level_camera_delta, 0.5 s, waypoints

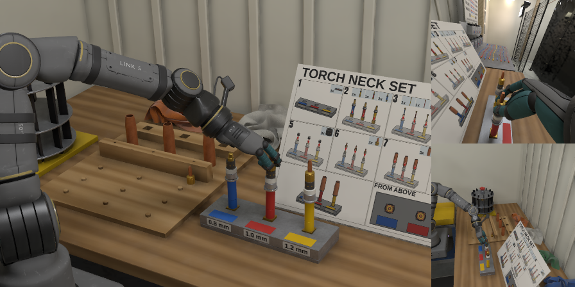R 68 641 1193, 44 83 33, 60 0 -80, 0, tips 15 34 105, 22 53 105, 4 33 89. Base. Camera 792, -2 45 89, 100 5 0

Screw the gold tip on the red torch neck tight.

R501501502500569500500t502526486i496481492m500499500 B500500500
